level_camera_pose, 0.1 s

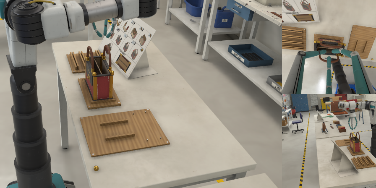R -124 614 1490, 1 100 -5, -8 -5 -100, 22, tips 0 -18 199, 16 9 199, -14 8 198. Base. Camera 909, 4 53 85, 100 -8 0
R469654623501600495492495400022t500500500i500500500m500500500 B500500500

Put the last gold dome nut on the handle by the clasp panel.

R471654609501600494488494401027t500498501i501501500m496502501
